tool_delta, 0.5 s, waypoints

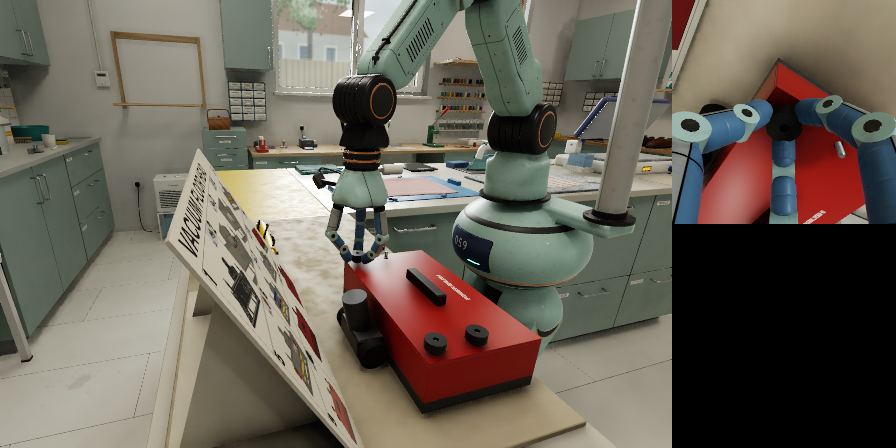R 43 250 569, 0 100 0, 93 0 37, 19, tips 0 -18 147, 16 8 147, -15 8 147. Base. Camera 353, 1 33 94, 100 -2 0

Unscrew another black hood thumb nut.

R500500499500500490487t500501499i498499499m502500499 B500500500
